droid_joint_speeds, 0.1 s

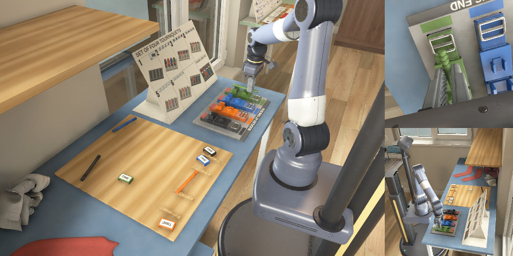R joints 53 21 97 0 63 -44, 294 -306 68, 0 0 -100, 15 99 0, 10. Torso joints 325. Base. Camera 138 769 698, 28 -73 -63, -93 -37 0

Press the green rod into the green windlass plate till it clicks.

[0.00, 0.09, 0.07, 0.00, -0.16, 0.00, 1.00, 0.000, 0.000, 0.000, 0.00]
